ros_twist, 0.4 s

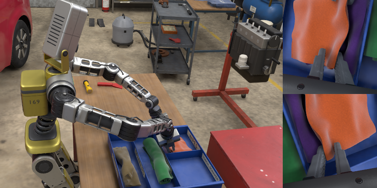R 592 -189 44, 33 17 -93, 94 -5 32, 18. L 598 -77 43, 33 -39 -86, -93 5 -37, 18. Base. Camera -9 -1439 1130, 27 83 -49, 96 -27 7

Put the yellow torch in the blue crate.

right_twist: {linear: {x: -0.023, y: -0.007, z: 0.035}, angular: {x: 0.00, y: 0.00, z: 0.01}}
right_gripper: {position: 0.018}
left_twist: {linear: {x: -0.021, y: 0.011, z: 0.038}, angular: {x: 0.00, y: 0.00, z: 0.00}}
left_gripper: {position: 0.018}
cmd_vel: {linear: {x: 0.000, y: 0.000}, angular: {z: 0.000}}
